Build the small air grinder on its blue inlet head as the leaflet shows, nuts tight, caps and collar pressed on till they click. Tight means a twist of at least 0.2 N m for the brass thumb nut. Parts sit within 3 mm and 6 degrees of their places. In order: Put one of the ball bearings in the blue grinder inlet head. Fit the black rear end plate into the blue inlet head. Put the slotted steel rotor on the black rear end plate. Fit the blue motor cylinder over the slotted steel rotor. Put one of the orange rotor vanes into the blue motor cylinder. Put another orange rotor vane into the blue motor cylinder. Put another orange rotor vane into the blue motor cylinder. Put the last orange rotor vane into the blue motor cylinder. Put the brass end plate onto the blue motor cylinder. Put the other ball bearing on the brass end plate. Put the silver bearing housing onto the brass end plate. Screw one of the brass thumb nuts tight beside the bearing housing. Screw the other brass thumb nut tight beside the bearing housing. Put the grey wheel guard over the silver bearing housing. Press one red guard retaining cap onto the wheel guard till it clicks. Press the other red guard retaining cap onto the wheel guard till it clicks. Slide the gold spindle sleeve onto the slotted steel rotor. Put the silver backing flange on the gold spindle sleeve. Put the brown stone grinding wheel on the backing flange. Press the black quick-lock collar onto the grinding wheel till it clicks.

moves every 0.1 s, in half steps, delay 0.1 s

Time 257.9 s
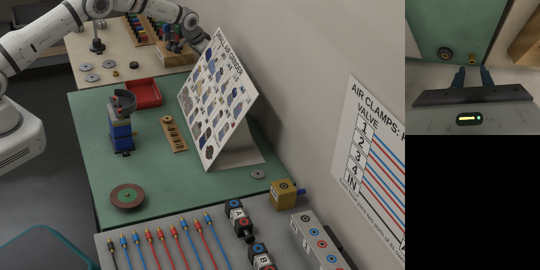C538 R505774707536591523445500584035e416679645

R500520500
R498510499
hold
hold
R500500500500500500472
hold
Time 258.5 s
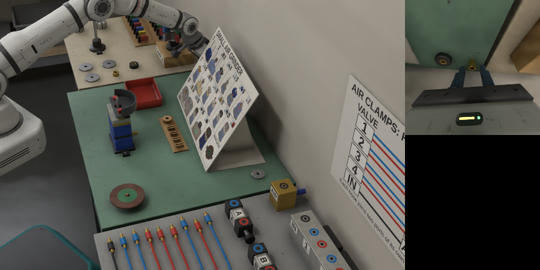C538 R505778707536590523445500584035e417682646

hold
hold
hold
hold
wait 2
R501486498
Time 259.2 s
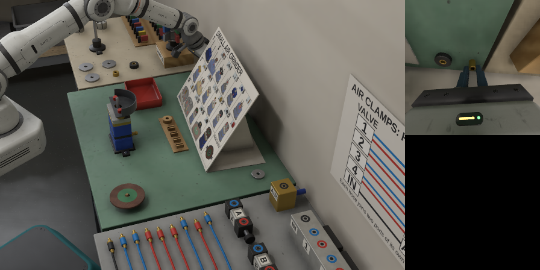C538 R505778707536590523445500584017e417682646

R501470498
R497446496500498500500
R493424492
R489408483500494500500
R481406472499490502500
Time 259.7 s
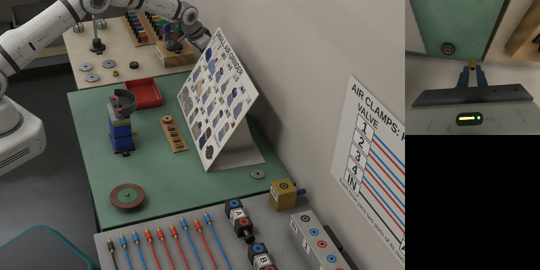C538 R504765706536590524444500583017e415675644

R471412460499484502500
R463420446500480500500
R454434433500478500500
R449450425499474502500
R446464422499472502500
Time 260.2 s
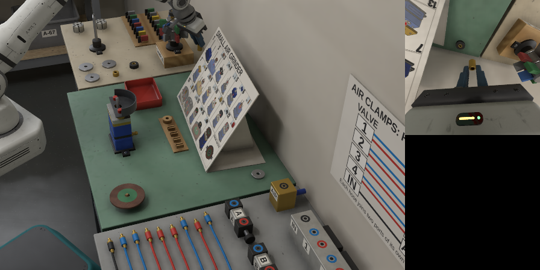C538 R495744692531590529431500572017e406653632

R444474418499470502500
R441480415499470502500
R441482415500470500500
R441484415498468499500
R439484414497468501500
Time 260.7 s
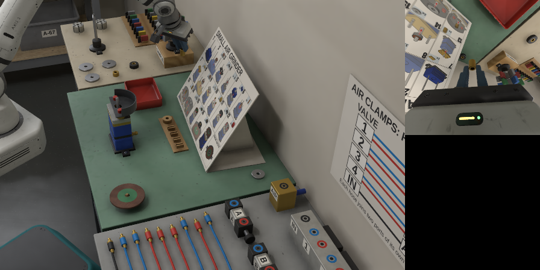C538 R480737670522590537414500550017e395637617

R441482415499470502500
R441482415499470502500
R441484415499468502500
R439484414497468501500
R440484412497470501500
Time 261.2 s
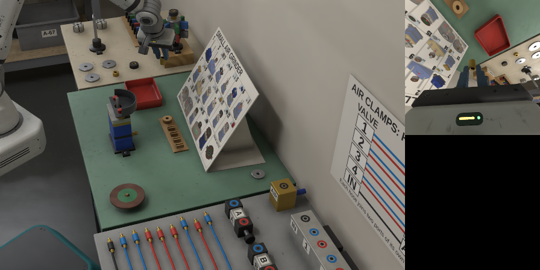C538 R464732647510590542403500524017e384628604

R440484412499470502500
R440484412499468502500
R442484413497468501500
R440484412497470501500
R440484412499470502500
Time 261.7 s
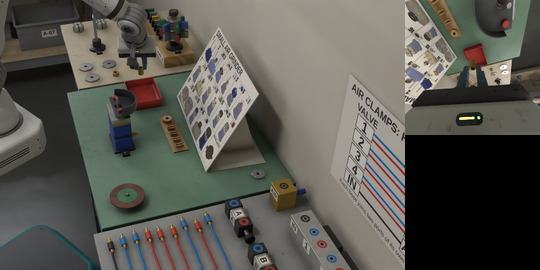C538 R448727624499591542400501495017e373622594

R441486410499468502500
R444492414497470501500
R453508430497476501500
R467526451499482502500
R485534474499490502500
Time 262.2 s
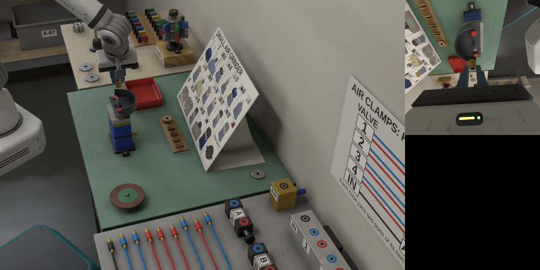C538 R434726603489591541404501471017e365620589

R496530491
R500518500
hold
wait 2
R500500500
R500502500
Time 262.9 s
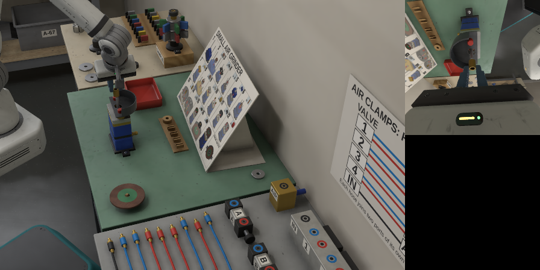C538 R433731601487591540405500468017e368621587

R500506500
R500506500
R500506500
R500506500
R500506500
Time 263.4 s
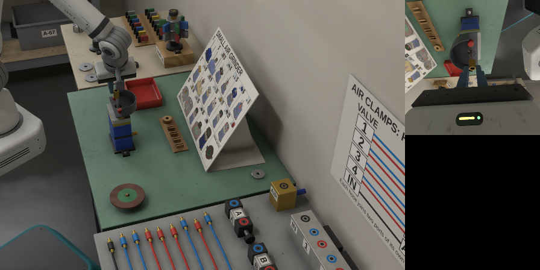C538 R433733601487591540405500468017e369621587

R500506500
R500508500
R500510500
R500510500
R500510500
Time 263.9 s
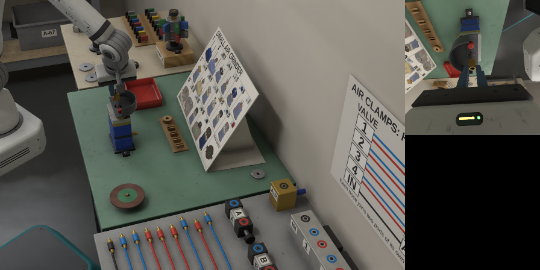C538 R433735601487591540405500468017e370621587

R500510500
R500510500
R500512500
R500512500
R500512500
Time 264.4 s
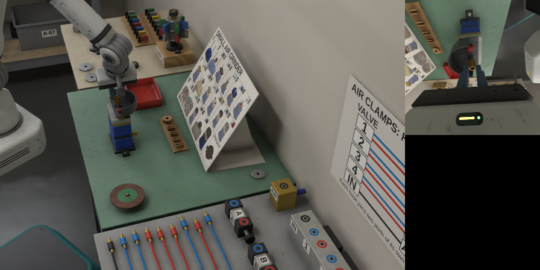C538 R433738601487591540405500468017e372622587

R500510500
R500510500
R500510500
R500512500
R500512500
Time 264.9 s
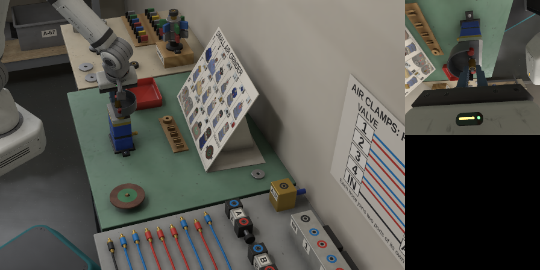C538 R433741601487591540405500468017e374623587

R500510500
R500510500
R500510500
R500508500
R500506500
